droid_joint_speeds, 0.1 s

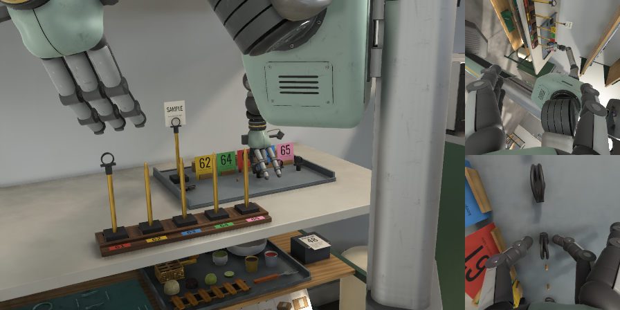R joints 80 80 -124 68 -48 14 -50, 345 -689 31, 0 0 -100, -68 73 1, 32, tips 0 -25 145, 23 102 129, 0 24 146, -23 102 129. L joints 56 142 -61 129 -40 85 -132, 206 365 495, 11 -87 -47, 24 -44 87, 126, tips 0 76 145, 23 -74 147, 0 -74 147, -23 -74 147. Torso joints 895. Base. Camera -89 827 527, 32 -91 -27, -95 -32 -3

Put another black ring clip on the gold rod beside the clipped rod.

[0.00, 0.01, 0.01, 0.03, 0.00, -0.02, 0.01, 0.75, 0.000, 0.000, 0.000, 0.000, 0.000, 0.000, 0.000, 0.000, 0.000, 0.000, 0.000, 0.000, 0.00, 0.00, 0.00, 0.00, 0.00, 0.00, 0.00, 0.00, 0.000, 0.000, 0.000, 0.000, 0.000, 0.000, 0.000, 0.000, 0.000, 0.000, 0.000, 0.000, 0.000, 0.000, 0.000, 0.00]
